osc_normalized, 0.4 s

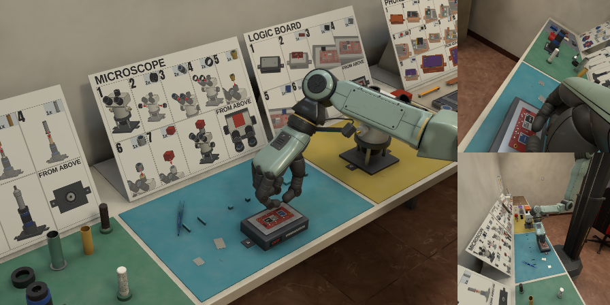R 470 199 55, -10 1 -99, 18 98 0, 0, tips 22 42 128, 24 70 131, 8 52 89, -13 48 79. Camera -154 936 790, 62 -58 -53, -68 -74 1

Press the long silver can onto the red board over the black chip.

[-0.102, -0.025, -0.075, 0.000, 0.000, 0.000, 1.00, 0.000, 0.014, 0.000, 0.008, -0.026, 0.001, 0.000, 0.000, 0.000, 0.000, 0.000, 0.000]
